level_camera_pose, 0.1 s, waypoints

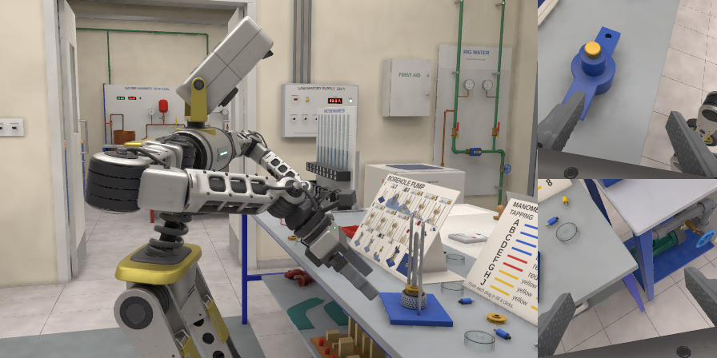R 177 289 818, 71 69 -9, -13 0 -99, 110. L 175 399 1449, 26 70 -67, -93 0 -37, 82. Base. Camera 476, 0 13 99, 100 -1 0
R544572455571569491487500401110 L544600612526570433407500463082 B500500500

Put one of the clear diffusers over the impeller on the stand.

R544572455571570491487500401110 L541603630514569429402500481082
